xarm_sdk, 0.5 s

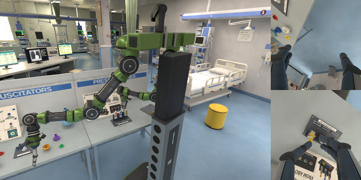R 478 -69 928, 1 -1 -100, -37 93 -2, 21, tips 0 -19 145, 12 19 147, -12 19 147. L 319 820 987, 18 44 -88, -89 -30 -34, 126, tips 0 75 145, 12 -73 147, -12 -73 147. Base. Camera -602 794 1717, 67 -63 -39, -68 -73 2
right.set_servo_cartesian([477.9, -68.5, 928.1, -179.0, 0.2, -158.0])
right.set_gripper_position(142)
right.move_thumb(0.0, -18.9, 144.8)
right.move_index(11.5, 19.3, 147.0)
right.move_middle(-11.5, 19.1, 146.9)
left.set_servo_cartesian([319.0, 820.1, 986.6, -159.0, 19.9, -64.3])
left.set_gripper_position(850)
left.move_thumb(0.0, 75.2, 145.4)
left.move_index(11.5, -73.0, 146.6)
left.move_middle(-11.5, -73.0, 146.6)
base.move(0.0, 0.0, 0.0)

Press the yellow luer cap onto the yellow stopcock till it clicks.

right.set_servo_cartesian([478.3, -90.6, 950.2, -179.9, -0.1, -157.8])
right.set_gripper_position(180)
right.move_thumb(0.0, -25.1, 147.9)
right.move_index(11.5, 19.2, 147.0)
left.set_servo_cartesian([320.3, 820.0, 986.4, -159.1, 19.9, -64.3])
left.move_index(11.5, -73.1, 146.5)
left.move_middle(-11.5, -73.1, 146.5)
